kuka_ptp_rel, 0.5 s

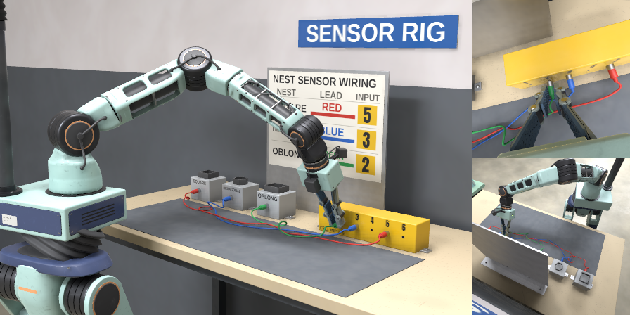R joints 31 62 -53 83 86 61 83, 424 -545 52, 46 -12 -88, -25 -97 1, 13. Torso joints 382. Base. Camera -1170 -1140 517, 86 48 -17, 49 -87 0

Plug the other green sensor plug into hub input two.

PTP_REL {A1 0.23, A2 -0.31, A3 0.24, A4 0.47, A5 -0.06, A6 -0.12, A7 -0.55}
GRIP(0.0)
